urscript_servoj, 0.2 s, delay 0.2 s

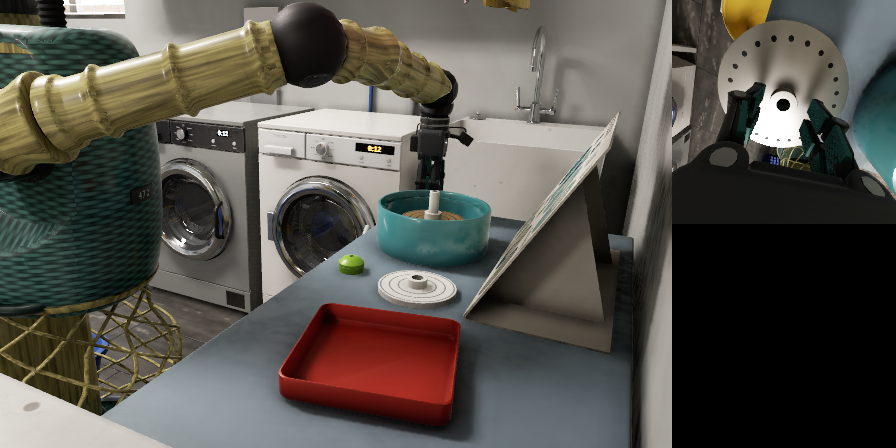R joints 109 -17 73 68 -64 -78 79, 657 420 51, 0 0 -100, 0 -100 0, 57. Torso joints 455. Camera 840 -811 379, -30 90 -32, 95 32 2
servoj([1.8999, -0.2931, 1.2813, 1.1827, -1.1215, -1.3540, 1.3790])
rq_move(125)
set_torso([0.455])

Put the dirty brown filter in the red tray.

servoj([1.9721, -0.1617, 1.3249, 1.2948, -1.0971, -1.4008, 1.3664])
rq_move(132)
